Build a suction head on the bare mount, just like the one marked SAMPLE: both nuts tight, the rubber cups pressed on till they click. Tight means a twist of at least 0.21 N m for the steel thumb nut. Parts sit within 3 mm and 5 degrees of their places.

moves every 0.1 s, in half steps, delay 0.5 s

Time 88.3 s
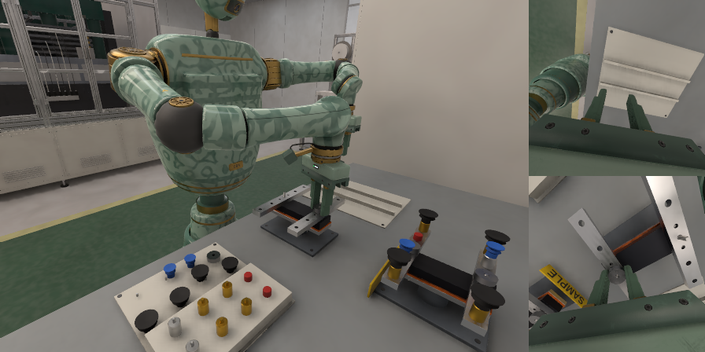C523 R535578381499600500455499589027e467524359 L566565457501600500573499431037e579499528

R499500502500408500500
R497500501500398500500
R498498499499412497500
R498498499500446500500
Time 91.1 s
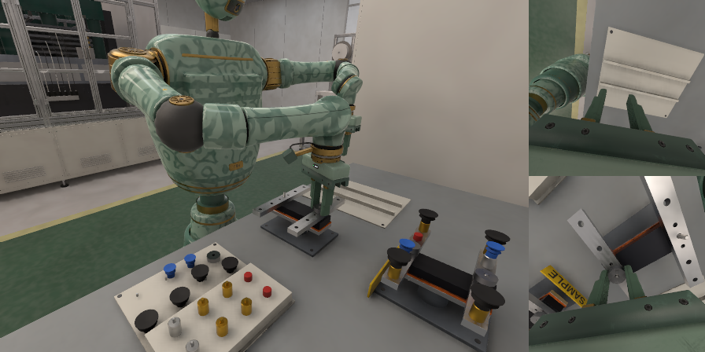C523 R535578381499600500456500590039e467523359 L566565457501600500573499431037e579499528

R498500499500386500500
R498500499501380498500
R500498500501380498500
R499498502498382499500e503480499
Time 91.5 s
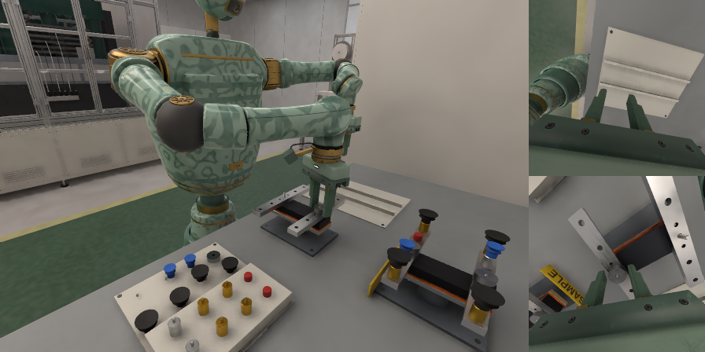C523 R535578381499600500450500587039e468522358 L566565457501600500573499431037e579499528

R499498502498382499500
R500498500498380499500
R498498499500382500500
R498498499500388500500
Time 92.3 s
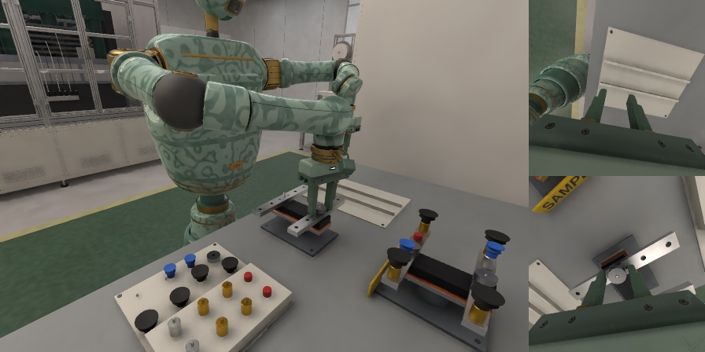C523 R535578381499600500424500435039e469512357 L566565457501600500573499431037e579499528

hold
R500500500501508498500
R500500500501548498500
R500498500500590500500
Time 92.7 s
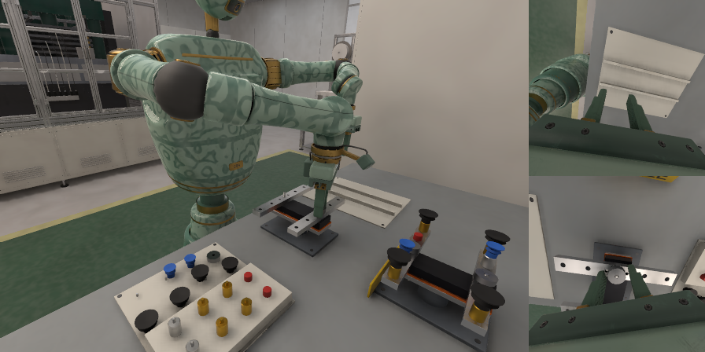C523 R535578381499600500467500406027e470509357 L566565457501600500573499431037e579499528

R500498500500608500500
R500498500502610501500
R500498500502612501500
R500498500500612500500e495530502
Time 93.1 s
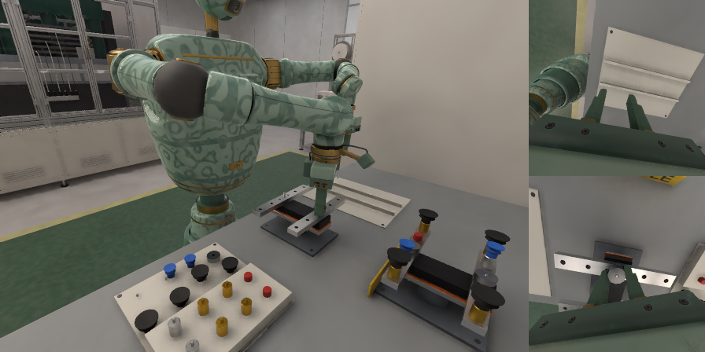C523 R535578381499600500454500411027e469510357 L566565457501600500573499431037e579499528

R500498500500612500500
R500498500502612501500
R500498500502614501500
R500498500502604501500
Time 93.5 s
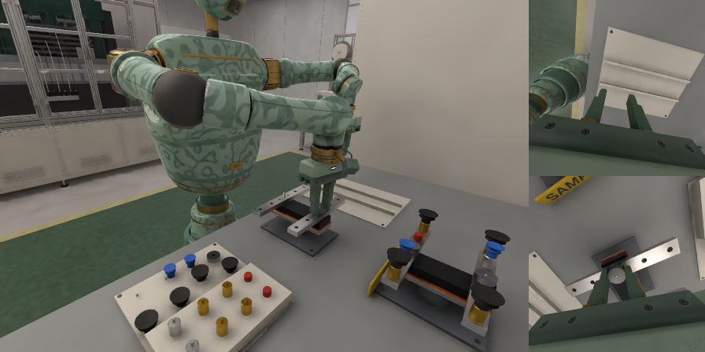C523 R535578381499600500407499463027e469514357 L566565457501600500573499431037e579499528

R500498500500566500500
hold
R500498500500506500500
hold
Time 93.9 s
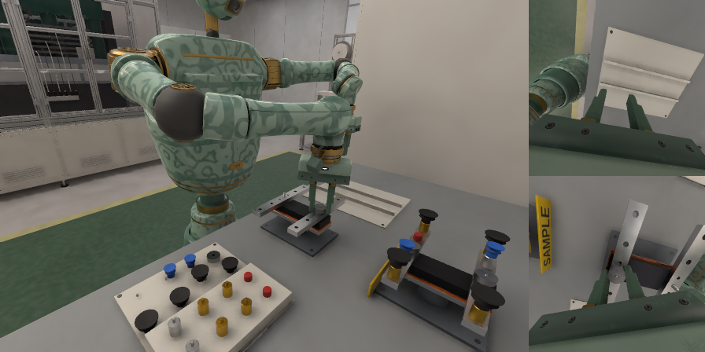C523 R535578381499600500411499545027e468520358 L566565457501600500573499431037e579499528

R500498500501502498514
hold
R500498500500502500500
hold
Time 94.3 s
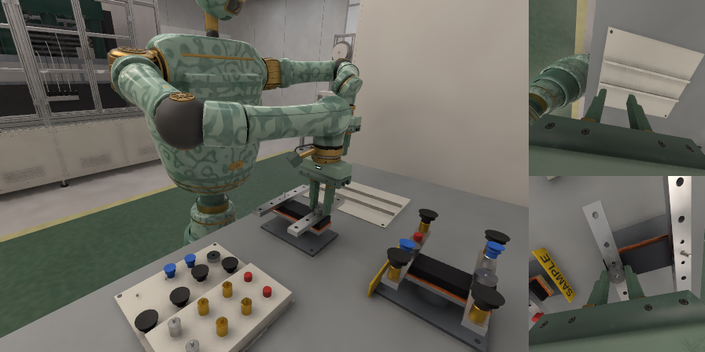C523 R535578381499600500435499576027e468522358 L566565457501600500573499431037e579499528

R496496501500496500500
R480474495500472500500
R465452490500442500500
R454458486500418500500
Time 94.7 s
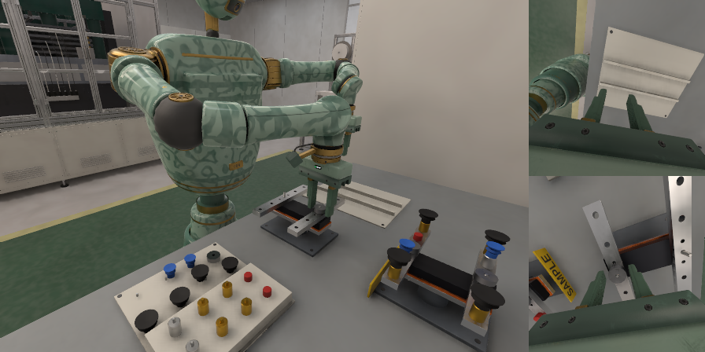C523 R535578381500600500435500576041e467522358 L566565457501600500573499431037e579499528

R448480484500402500500
R448494484500396500500
R448500484499394502500
R448504486499394502500
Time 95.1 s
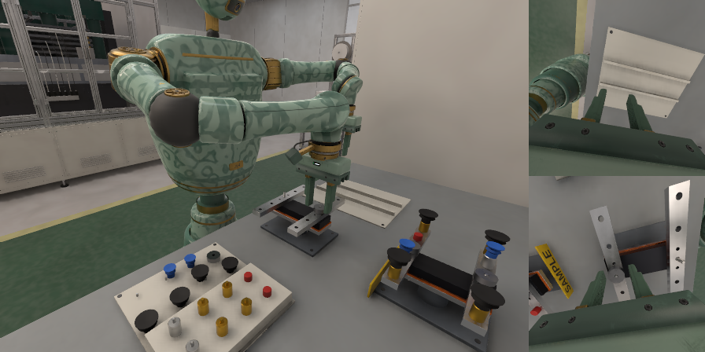C523 R532573380500600500421500561041e464518355 L566565457501600500573499431037e579499528

R448506486500396500500
R450510485500396500500
R450512485500396500500
R450512485500394500500
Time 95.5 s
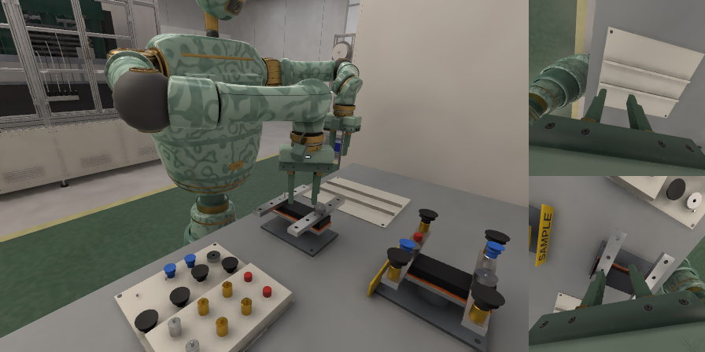C523 R519571376500600500402500479041e455511348 L566565457501600500573499431037e579499528

R450514487500396500500
R452516485498396499500
R452516485500396500500
R452516485500394500500
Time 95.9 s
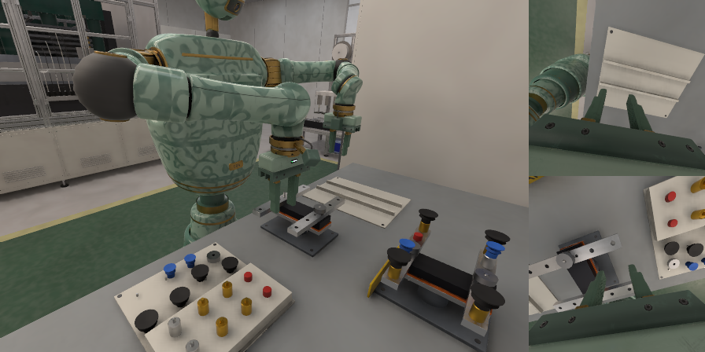C523 R510573373499600500438500421041e445507344 L566565457501600500573499431037e579499528

R452518485500396500500
R452520485500396500500
R451522487500394500500
R454522486498394499500
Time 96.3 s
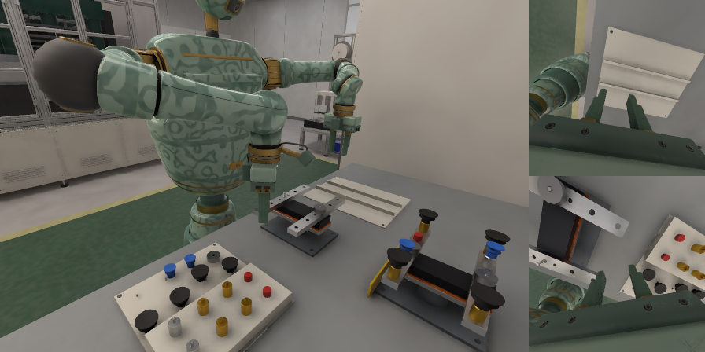C523 R499576370500600500513500401041e436504342 L566565457501600500573499431037e579499528

R454522486498394499500
R456524487500396500500
R456528487500400500500
R458534487500418500500
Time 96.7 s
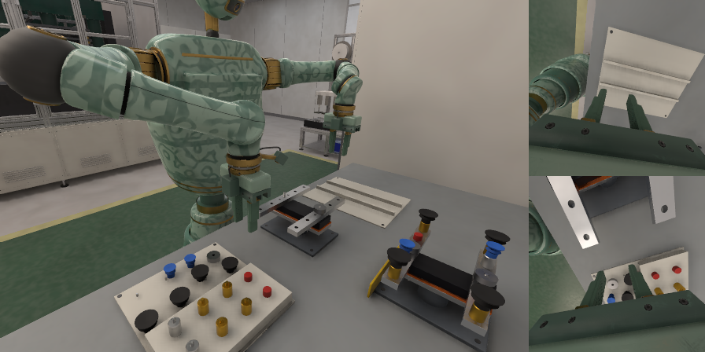C523 R489581367500600500580501439041e427501341 L566565457501600500573499431037e579499528

R463536489500442500500
R477524494499470502500
hold
hold
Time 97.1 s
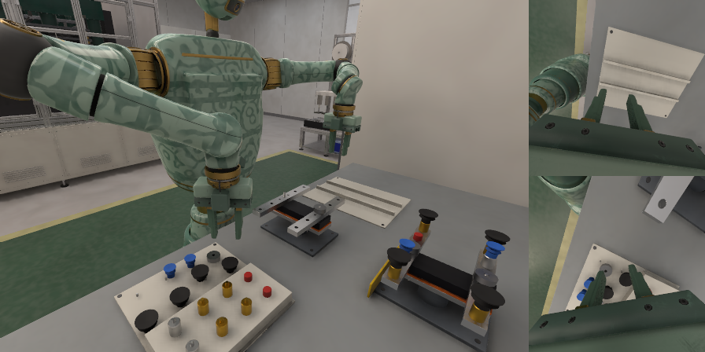C523 R479587364500600501599500513041e419500340 L566565457501600500573499431037e579499528

R500498500500500500500
hold
hold
R500514500
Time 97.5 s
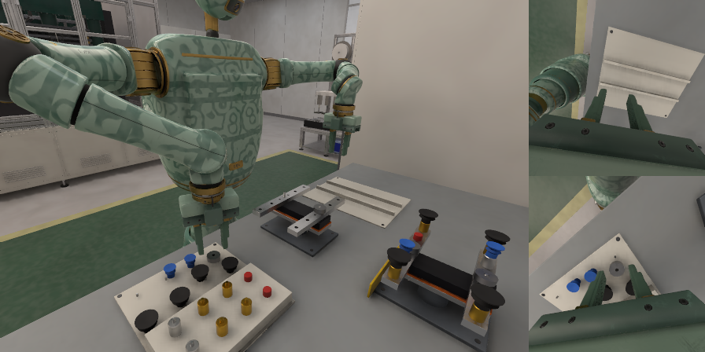C523 R474592362499600501592500540041e416501340 L566565457501600500573499431037e579499528

R501526498498500499500
R501530498
R500526500
R499516502
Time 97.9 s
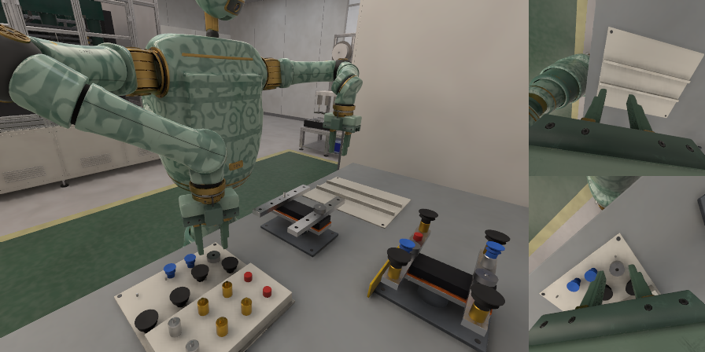C523 R474592362499600501592500540041e416501340 L566565457501600500573499431037e579499528

hold
R500500500
R500500500500500500476
hold
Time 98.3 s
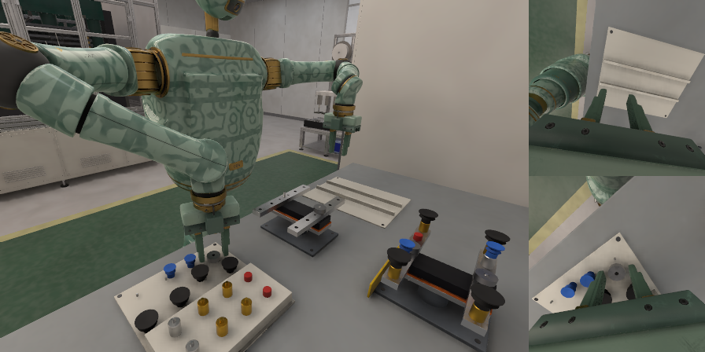C523 R474598362499600500592501540041e418504340 L566565457501600500573499431037e579499528

hold
hold
R500492500
R501462503
R504428506500498500500
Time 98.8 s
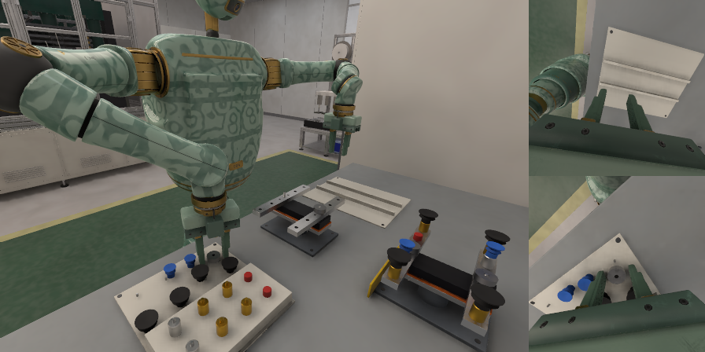C523 R474599362499600500592501540028e418505340 L566565457501600500573499431037e579499528

R519414519500492500500
R537416534500488500500
R551430549499486502500
R562444560501486503500
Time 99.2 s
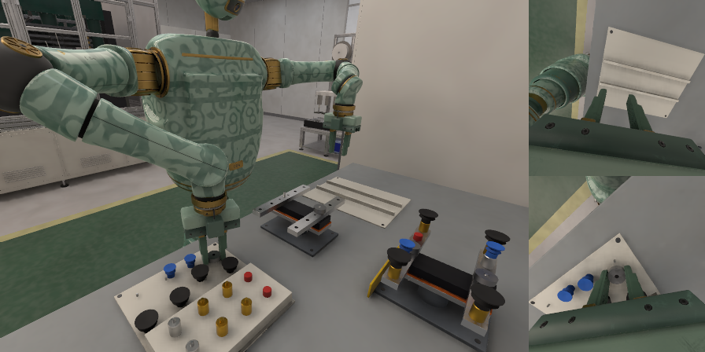C523 R475595362500600500592500540027e417503340 L566565457501600500573499431037e579499528

R569458564502486501500
R572470567501486498500
R573482570501486498500
R574490572503486499500
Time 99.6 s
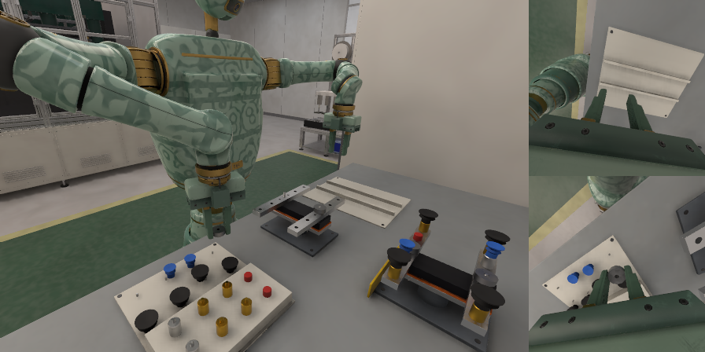C523 R480580367500600499589500546027e422494341 L566565457501600500573499431037e579499528

R575496571503486499500
R574502568501488498500
R562510560501490498500
R546512544501494498500
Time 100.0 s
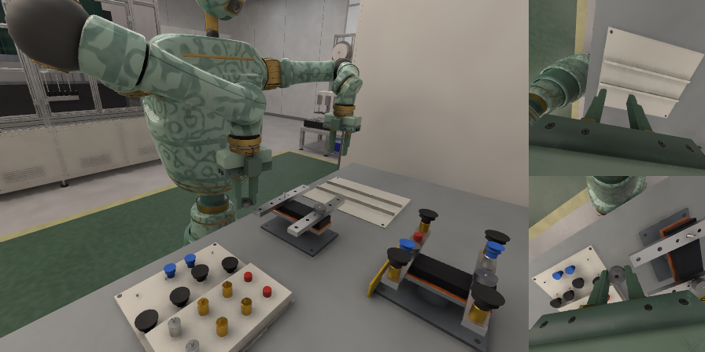C523 R495571381499600499584501555027e443491344 L566565457501600500573499431037e579499528

R526510524
hold
hold
hold
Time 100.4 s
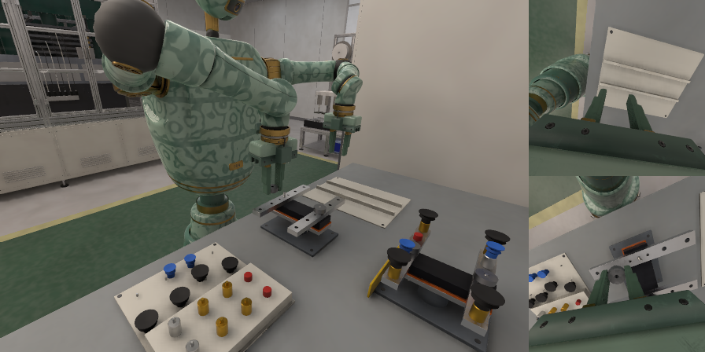C523 R511571396499600500578501563027e462492353 L566565457501600500573499431037e579499528

R500502500
R500506500
R500510500
R498512499
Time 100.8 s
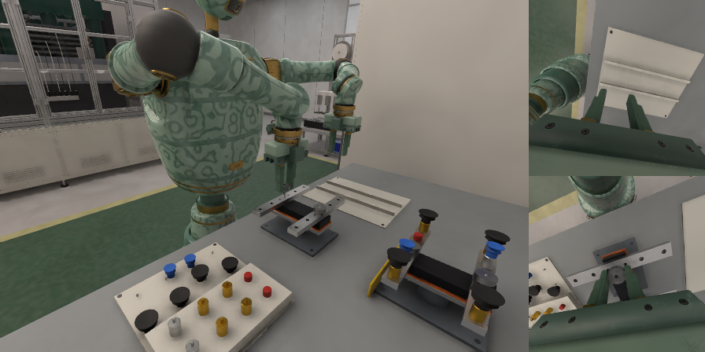C523 R515573400499600500577500564027e466494355 L566565457501600500573499431037e579499528

R497514501
R499514502
R500510500
R500508500500506500500
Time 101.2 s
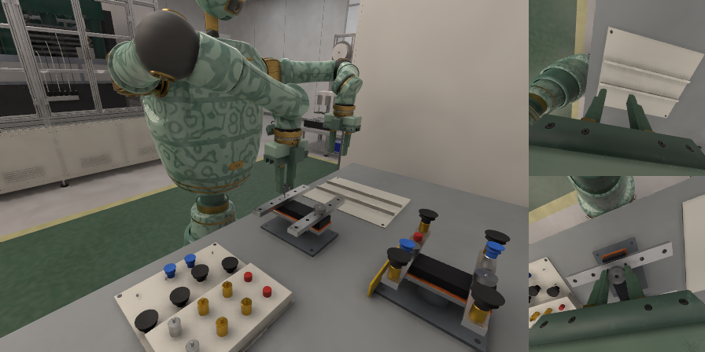C523 R516574400500600500577500564027e466495355 L566565457501600500573499431037e579499528

R498504499500542500500
R498502499500582500500
R500502500500602500500
R500502500500604500500
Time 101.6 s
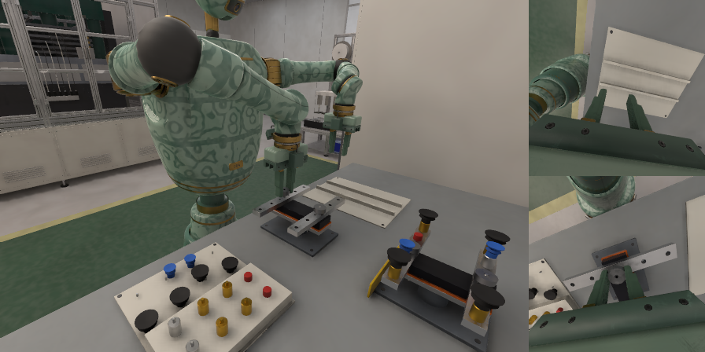C523 R516577400499600500577500564027e466496355 L566565457501600500573499431037e579499528

R500502500500604500500
R500502500500604500500
R500502500502604501500
R500502500502604501500
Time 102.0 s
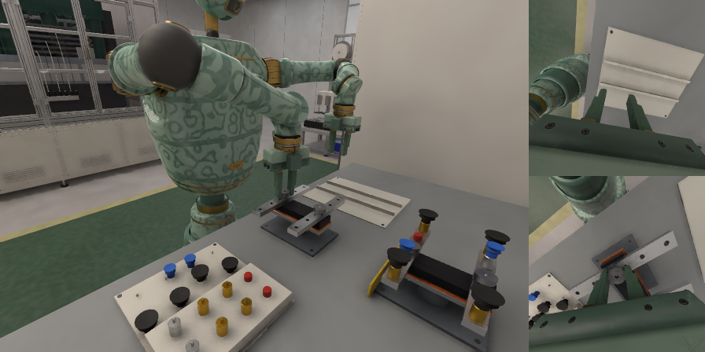C523 R516578400499600500596501528027e466499355 L566565457501600500573499431037e579499528

R500502500502606501500
R500502500502606501500
R500502500502604501500e492538497
R500502500502604501500
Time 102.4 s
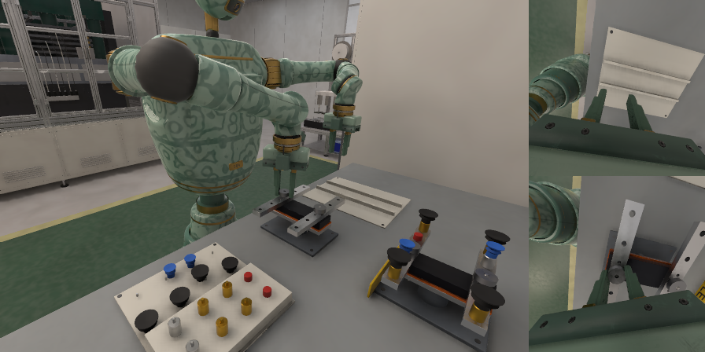C523 R516578400500600500588500453027e465504354 L566565457501600500573499431037e579499528

R500502500502606501500
R500502500502606501500
R500500500502604501500
R500500500502604501500
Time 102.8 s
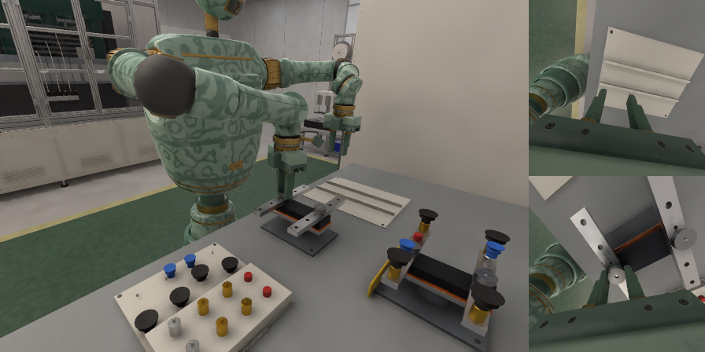C523 R515578400500600499530500405027e463511353 L566565457501600500573499431037e579499528

R500500500502604501500
R500500500503604499500
R500500500503604499500
R500500500502604501500
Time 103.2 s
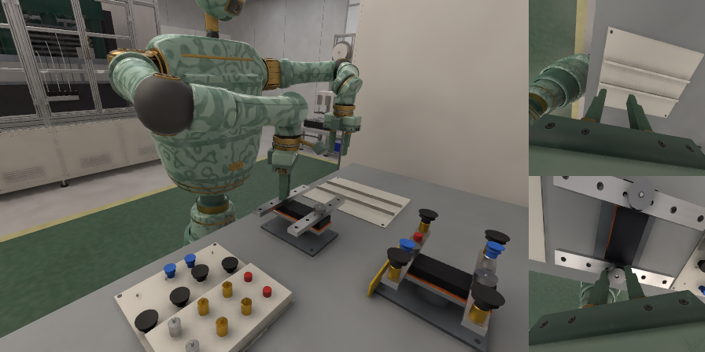C523 R515578400499600499446499416027e462517353 L566565457501600500573499431037e579499528

R500500500500604500500
R500500500500596500500e495514502
R500500500502560501500
hold
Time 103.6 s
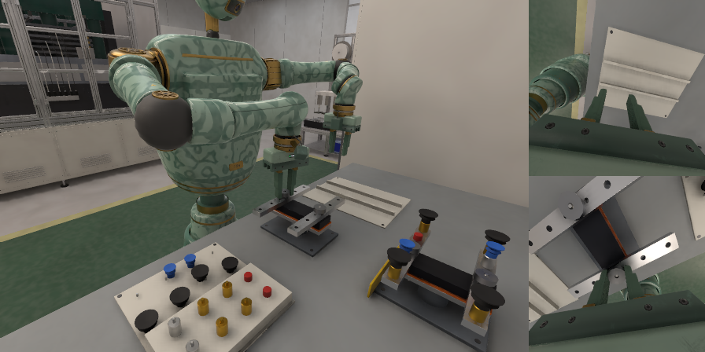C523 R515578400499600500405499469027e461524354 L566565457501600500573499431037e579499528

hold
hold
R500500500500500500512
hold
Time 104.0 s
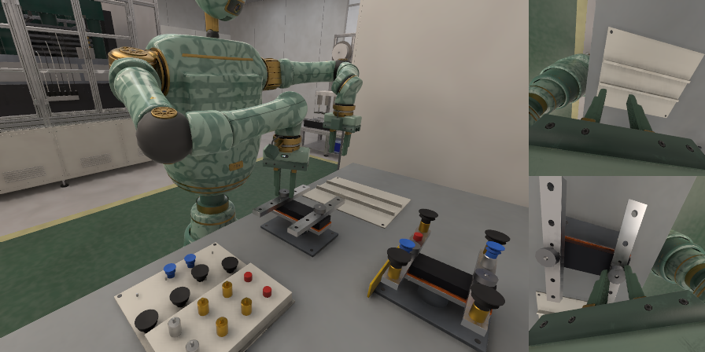C523 R515578400499600500409499542027e460528355 L566565457501600500573499431037e579499528

hold
hold
R500500500500472500500
R500500500500426500500
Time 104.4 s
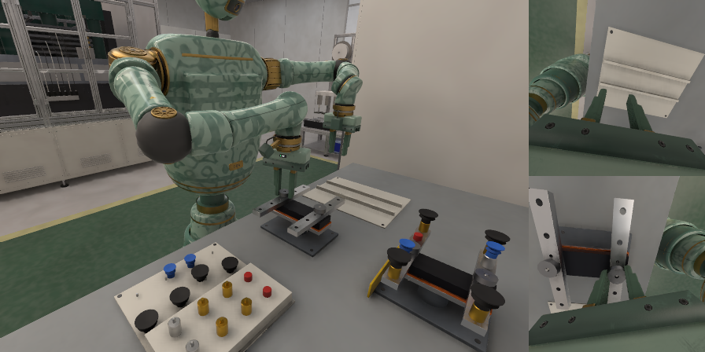C523 R515578400499600500410499543029e460528355 L566565457501600500573499431037e579499528

R498500499500394500500
R497498501501382498500
R499498502501380498500
R500498500500382500500
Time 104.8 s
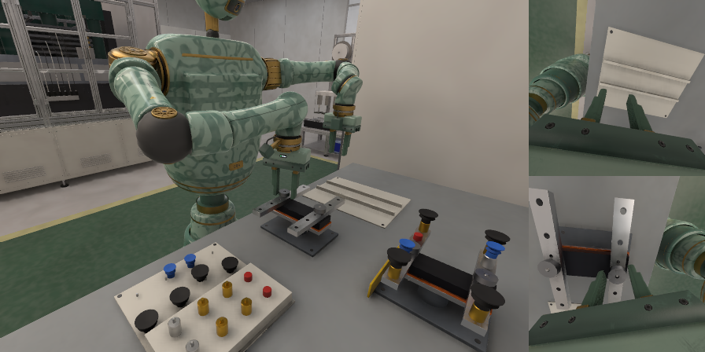C523 R516578400499600500406499535039e461527355 L566565457501600500573499431037e579499528

R500498500498382499500
R498498499500382500500
R497500501500382500500
R500500500501382498500
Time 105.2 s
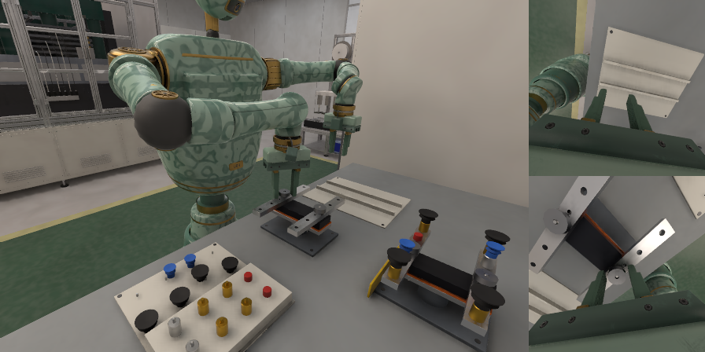C523 R516578400499600500417499444039e462519353 L566565457501600500573499431037e579499528

R500498500501380498500
R498498499500382500500
R497500501500382500500
R499500502500382500500
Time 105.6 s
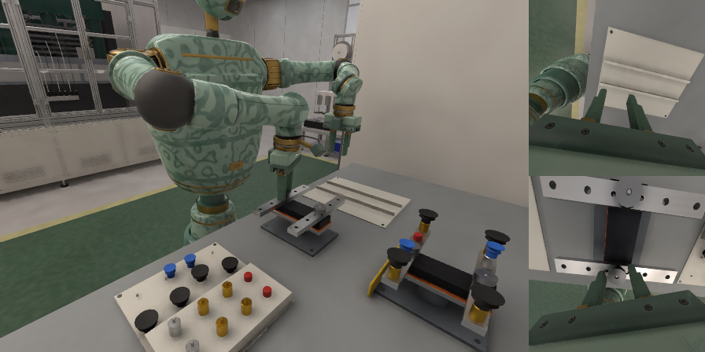C523 R515578400499600500481500402039e464511353 L566565457501600500573499431037e579499528

R500498500501382498500
R500498500501380498500
R498498499500382500500
R500498500498382499500
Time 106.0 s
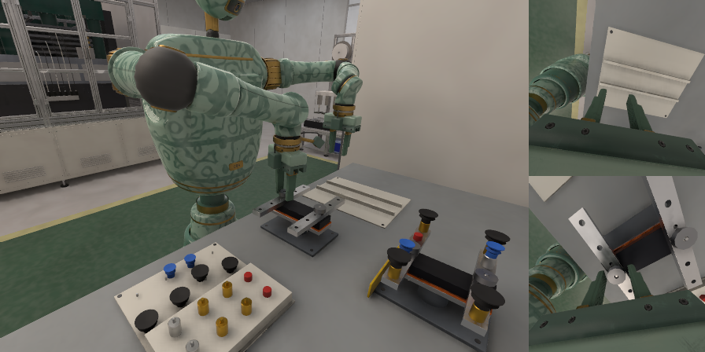C523 R515578400499600500565501424039e465504354 L566565457501600500573499431037e579499528

R500498500498382499500
R499500502500380500500
R497500501500394500500
R498498499500418500500
